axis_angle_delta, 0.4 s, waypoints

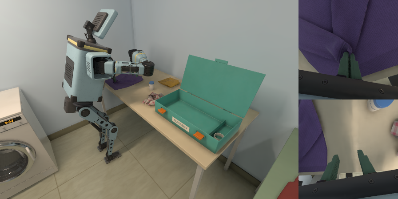R 402 -118 968, -1 0 -100, 18 -98 0, 44. L 297 148 842, 25 21 -94, -72 -61 -33, 2. Base. Camera -296 -1273 1547, 50 67 -55, 79 -61 -2

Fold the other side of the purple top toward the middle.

right position: 0.0 0.0 0.0
left position: -0.5 -1.3 -1.3; rotation: 0.58 -0.66 -0.47 5.2; gripper: 0.0
base: 0.0 0.0 0.0
